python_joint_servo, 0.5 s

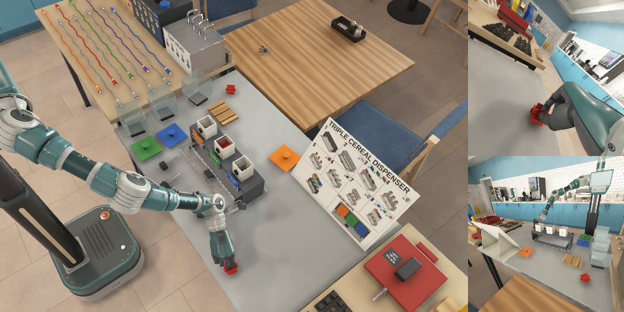R joints 54 55 -102 47 44 -73 134, 415 -664 44, -9 -33 -94, -34 -88 34, 0, tips 15 39 124, 16 54 125, 7 44 68, -10 41 61, -21 40 55. Torso joints 791. Base. Camera 164 -1031 1320, 34 47 -82, 81 -59 0
arm.servo_j([0.939, 0.961, -1.772, 0.823, 0.769, -1.266, 2.340])
arm.gripper.move(0.000)
arm.move_thumb(0.015, 0.039, 0.124)
arm.move_index(0.016, 0.054, 0.125)
arm.move_middle(0.007, 0.044, 0.068)
arm.move_ring(-0.010, 0.041, 0.061)
arm.move_little(-0.021, 0.040, 0.055)
torso.move(0.791)
base.move(0.000, 0.000, 0.000)

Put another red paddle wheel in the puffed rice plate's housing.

arm.servo_j([1.046, 1.074, -1.805, 1.009, 0.759, -1.356, 2.336])
arm.move_thumb(0.015, 0.043, 0.123)
arm.move_index(0.017, 0.051, 0.125)
arm.move_middle(0.006, 0.044, 0.069)
arm.move_little(-0.021, 0.040, 0.056)
